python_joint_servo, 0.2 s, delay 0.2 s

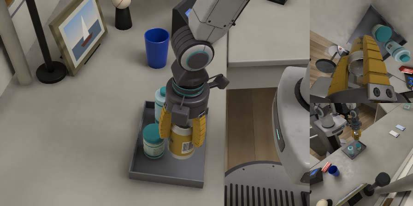R joints -21 32 123 24 -30, 389 127 902, 1 0 -100, 78 -63 1, 63. Torso joints 505. Camera 378 623 1541, 10 -67 -74, -99 -15 0
arm.servo_j([-0.366, 0.554, 2.154, 0.422, -0.521])
arm.gripper.move(0.063)
torso.move(0.505)

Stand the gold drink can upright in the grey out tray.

arm.servo_j([-0.360, 0.741, 2.198, 0.204, -0.519])
arm.gripper.move(0.054)
